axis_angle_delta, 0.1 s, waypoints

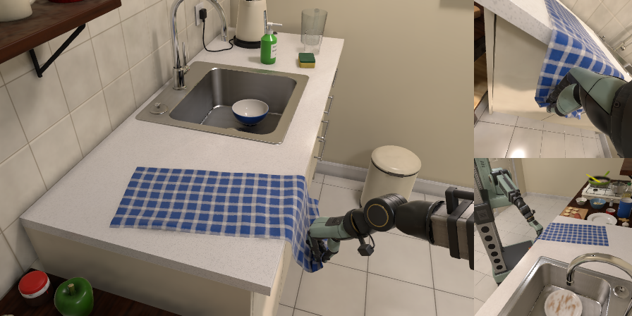R 226 -470 810, 1 -1 -100, 50 -87 2, 0, tips 13 36 125, 22 48 125, 6 51 125, -13 48 122. Camera 680 -18 1564, -36 -72 -60, -89 45 0

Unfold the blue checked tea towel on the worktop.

position: 0.0 0.0 0.0; rotation: 0.75 0.66 -0.06 0.5; thumb: 0.7 3.9 -1.9; index: -0.4 -2.0 -1.0; middle: -0.1 -1.0 -0.6; ring: 0.0 0.0 -0.1
